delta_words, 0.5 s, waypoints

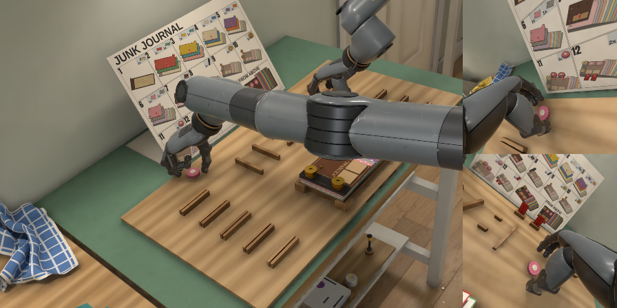R 142 736 1110, 0 100 0, -72 -1 69, 62, tips 17 8 124, 27 88 125, 6 85 125, -13 40 67. L -197 749 938, 0 100 0, 99 0 -11, 43, tips 17 -18 123, 26 -78 125, 6 -78 124, -13 -40 66. Base. Camera 1581, -9 61 79, 99 14 0

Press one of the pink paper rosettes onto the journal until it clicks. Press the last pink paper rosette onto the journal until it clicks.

R left 1 down 15 close 12t500505500i500493500m500495500r500501500 L down 4 open 4t500503500i500499500m500499500r500500501 B500500500
